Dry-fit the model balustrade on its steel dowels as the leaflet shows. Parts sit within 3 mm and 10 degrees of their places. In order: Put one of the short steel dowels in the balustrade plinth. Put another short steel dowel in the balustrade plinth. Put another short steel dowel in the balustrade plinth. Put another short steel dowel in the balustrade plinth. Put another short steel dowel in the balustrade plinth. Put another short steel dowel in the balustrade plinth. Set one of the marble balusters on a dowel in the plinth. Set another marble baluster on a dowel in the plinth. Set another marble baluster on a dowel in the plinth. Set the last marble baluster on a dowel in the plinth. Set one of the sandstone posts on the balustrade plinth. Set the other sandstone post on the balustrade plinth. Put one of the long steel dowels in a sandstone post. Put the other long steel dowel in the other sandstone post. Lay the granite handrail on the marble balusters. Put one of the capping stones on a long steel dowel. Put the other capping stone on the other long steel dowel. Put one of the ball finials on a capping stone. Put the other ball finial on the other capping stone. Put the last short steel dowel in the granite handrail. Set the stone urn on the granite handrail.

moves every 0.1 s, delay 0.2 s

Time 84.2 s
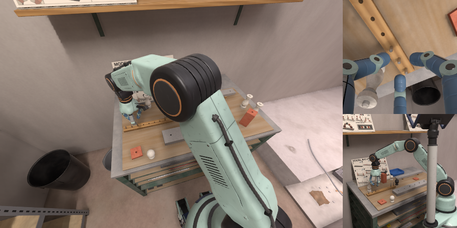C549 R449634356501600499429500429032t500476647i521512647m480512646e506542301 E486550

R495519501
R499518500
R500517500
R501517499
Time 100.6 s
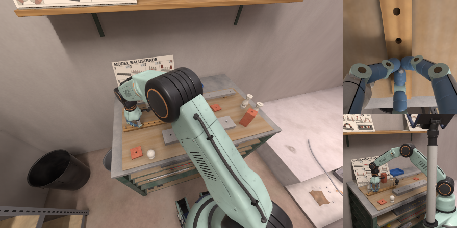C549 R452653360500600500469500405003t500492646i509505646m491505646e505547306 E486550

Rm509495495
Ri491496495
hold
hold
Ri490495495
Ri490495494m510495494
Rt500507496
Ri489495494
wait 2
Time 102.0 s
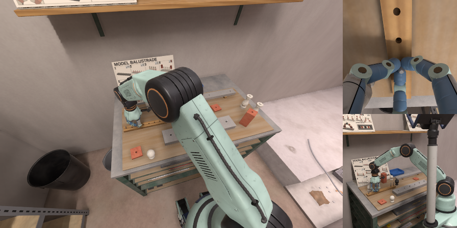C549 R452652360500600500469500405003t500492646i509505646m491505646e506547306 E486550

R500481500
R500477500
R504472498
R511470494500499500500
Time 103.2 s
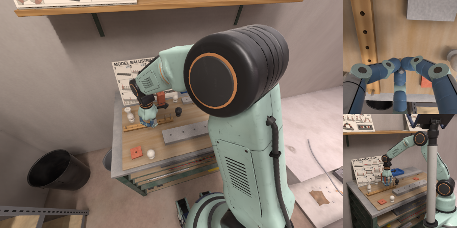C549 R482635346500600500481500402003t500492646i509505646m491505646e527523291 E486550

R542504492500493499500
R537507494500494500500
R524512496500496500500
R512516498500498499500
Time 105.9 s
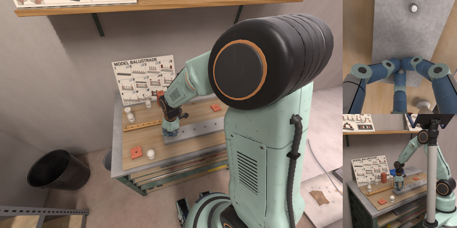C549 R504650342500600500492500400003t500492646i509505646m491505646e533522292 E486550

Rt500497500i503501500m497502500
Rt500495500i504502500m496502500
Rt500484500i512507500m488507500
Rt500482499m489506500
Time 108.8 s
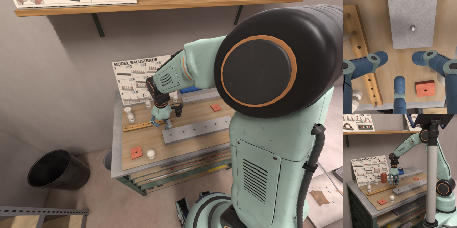C549 R490630347500600500460500408040t500472647i524514646m476514646e533520288 E486550

R476489509500517501500
R476489508500518501500t500497500i503502500m497501500
R475488508500518500500m498501500
R475489509500517500500t500497500i502502500m498501500
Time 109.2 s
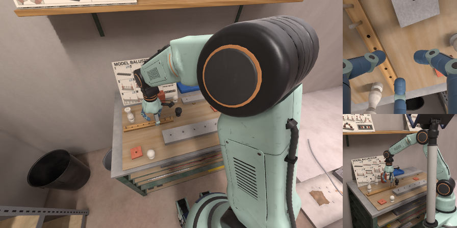C549 R481626350500600500440500420046t500469647i527515646m473516646e529522290 E486550

R473490512500517500500
R471491514500517500500t500498500i502501500m498501500
R468493517500517501500
R463496521500517501500
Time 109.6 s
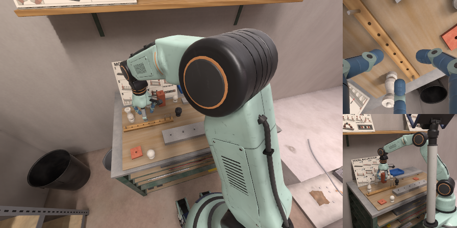C549 R468620356501600500419500441052t500466647i529517646m471517647e521528295 E486550

R459499524500516500500
R458502526501514500500
R459504526501513501500
R464506525501512501500
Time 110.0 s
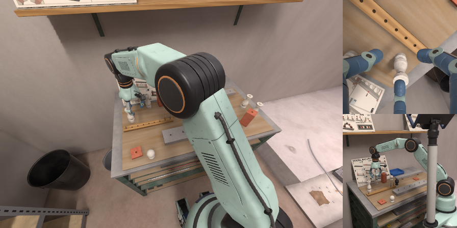C549 R453619364501600499408500460054t500465647i530517646m470517647e513537301 E486550

R475515518500508500500
R487524510500504500500
R495527503
R500525500501500501500
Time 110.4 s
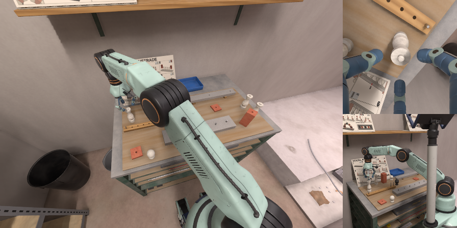C549 R440624373501600499403501474054t500465647i530517646m470517647e500557310 E486550

R501525500
R500524500
R499524500
R500524500
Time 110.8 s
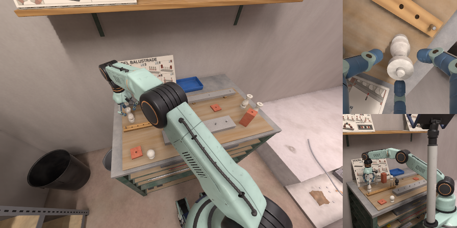C549 R440635373500600500403500475054t500465647i530517646m470517647e499560311 E486550

R501524501
R501521501
R501517500
R500511500
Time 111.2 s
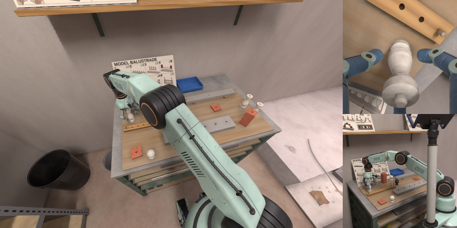C549 R440645373500600500403500474054t500465647i530517646m470517647e498563312 E486550

R500505500
hold
hold
Rt500505500i496498500m504498500
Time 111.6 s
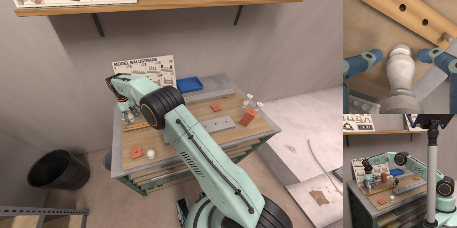C549 R440650373500600500403500474054t500465647i530517646m470517647e498565313 E486550

hold
Rt500505500i496498500m504498500
Rt500505500i496498500m504498500
Rt500505500i496498500m504498500
Rt500505500i496498500m504498500
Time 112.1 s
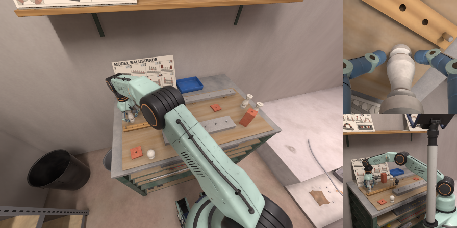C549 R440650373500600500403500474045t500471647i526515646m474515647e498565313 E486550

Rt500505500i496497500m504497500
Rt500501500i500499500m501500500
Rt500504498i495497498m505497498
Rt500507497i491495496m509495496
Rt500509496i489494495m511494495
Rt500508497
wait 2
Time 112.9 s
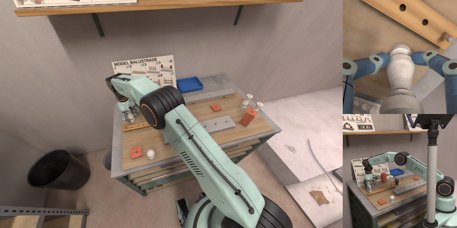C549 R440650373500600500403500474035t500476646i523513646m478513646e498565313 E486550

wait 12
R500496500
R500492500
R500488500
R500484499
R501478498
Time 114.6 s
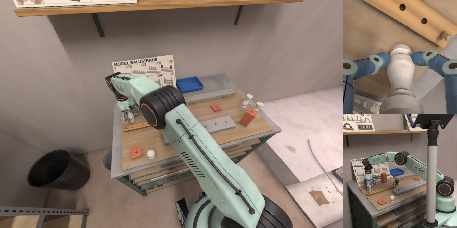C549 R440648373500600500403500474035t500476646i523513646m478513646e498564313 E486550

R503474496
R508470494
R514468491
R525474486
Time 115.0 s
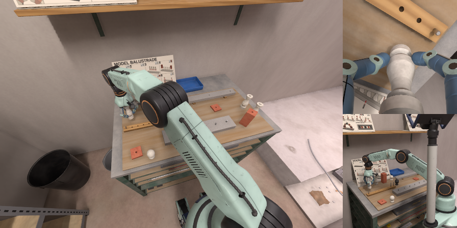C549 R441638372500600500403500474035t500476646i523513646m478513646e499560311 E486550

R536482482
R543490480
R545496479
R545499479
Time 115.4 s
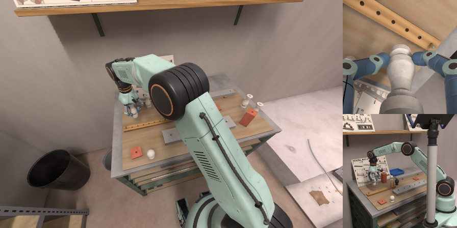C549 R455628365499600501403500474035t500476646i523513646m478513646e511540303 E486550

R544500479
R544500479
R544499479
R545499482
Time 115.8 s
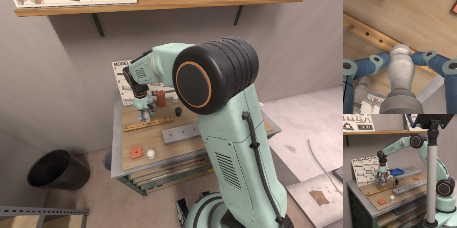C549 R472629357499600500403500474035t500476646i523513646m478513646e521530297 E486550

R547499485
R548499489
R548499493
R548500496
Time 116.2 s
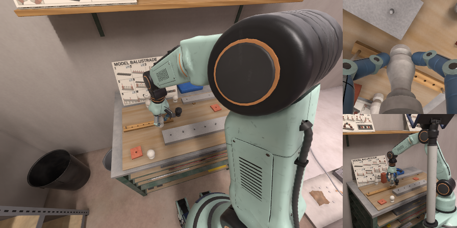C549 R492629349499600500403499474035t500476646i523513646m478513646e532521289 E486550

R546500497
R542501497
R535503498
R524508499
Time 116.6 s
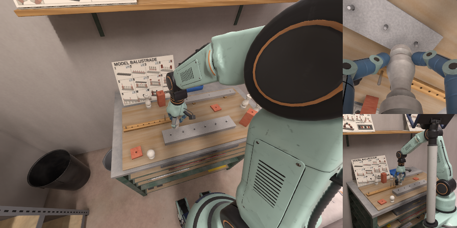C549 R515629347499600500403499474035t500476646i523513646m478513646e543516282 E486550

R514513499
R506514499
R501512500m509494496
R500510500
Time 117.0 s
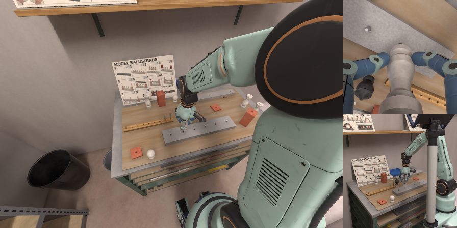C549 R522633346500600500403500474035t500476646i523513646m478513646e544515283 E486550

R500508499
R500504499
hold
hold
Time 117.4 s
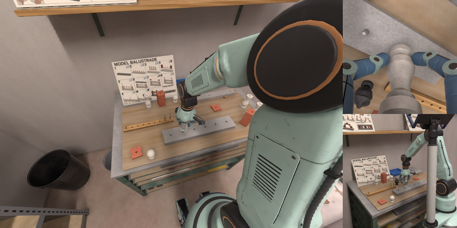C549 R522638346500600500403500474035t500476646i522513646m477513646e543517285 E486550

R500501501
R500502501
R500503501
R499503500
R499503500
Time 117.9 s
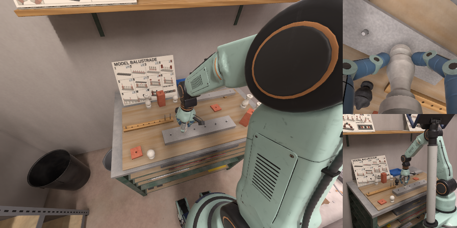C549 R522638347500600500403500474035t500476646i522513646m477513646e543517286 E486550

R500502500
R500501500
hold
hold
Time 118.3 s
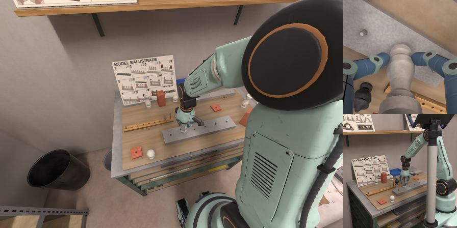C549 R522640347500600500403500474035t500476646i522513646m477513646e543518287 E486550

R500501500
R500503500
R500503500
R500503500
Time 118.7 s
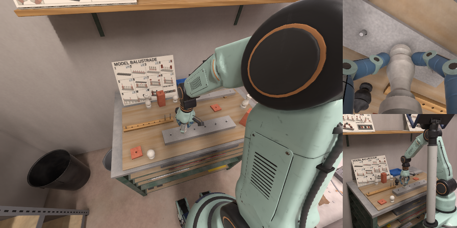C549 R522641347500600500403500474035t500476646i522513646m477513646e542518288 E486550

R500503499
R500503499
R500502500
hold
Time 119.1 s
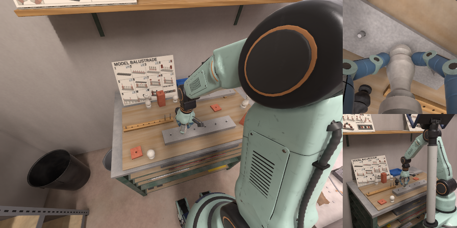C549 R522642347500600500403500474035t500476646i522513646m478513646e542518288 E486550

hold
R500502500t500504499i496497499m505497499
Rt500500501i499500500m500500501
Rt500498500i502501500m498501500
Rt500496500i503502500m497502500
Rt500490499i507504500m493504499
Ri507504500m493504500
Rt500494500i504502500m496503500
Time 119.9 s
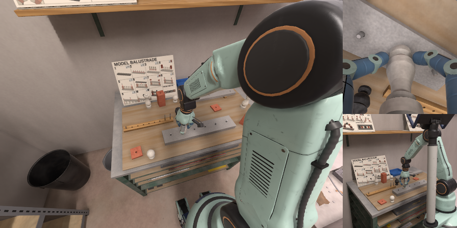C549 R522643347500600500403500474039t500474647i524515646m476514646e542518289 E486550

hold
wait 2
R500496500
R500491500
R499483500
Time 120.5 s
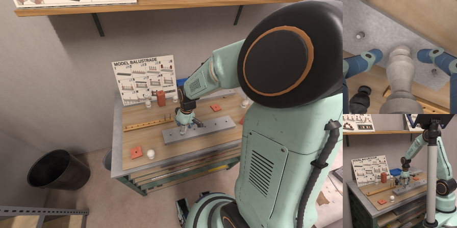C549 R522643347500600500403500474054t500465647i530518646m470518646e542518289 E486550

R499475500
R500469499
R501467498
R501466499
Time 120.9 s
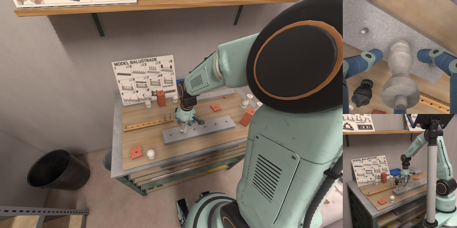C549 R521636347500600500403500474054t500465647i530518646m470518646e543516284 E486550

R500467501
R498468502
R494470505500498500500
R484480516500493500500
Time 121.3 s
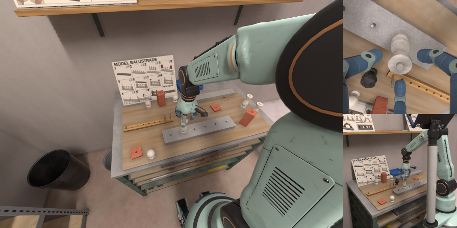C549 R522621346500600500403500475054t500465647i530518646m470518646e546513276 E486550

R474491527501489501500
R467500533502486501500
R464504534502485501500
R463506534502485501500
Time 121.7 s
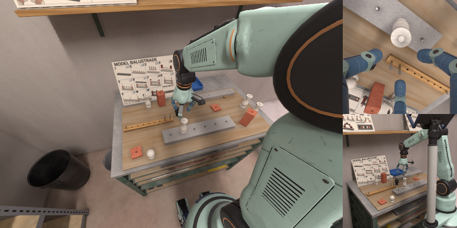C549 R513612355499600501407500463054t500465647i530518646m470518646e543515282 E486550

R462506534503486501500
R461506534503486501500
R462505535503485501500
R463506535503485501500
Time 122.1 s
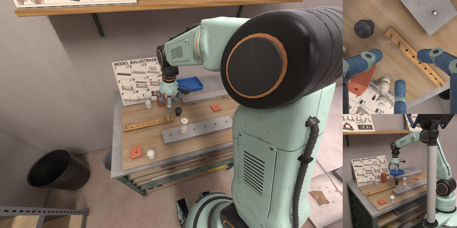C549 R499614368498600503416500446054t500465647i530518646m470518646e536521292 E486550

R464507536503486501500
R465508536503487501500
R466509536504488501500
R467511535504489502500
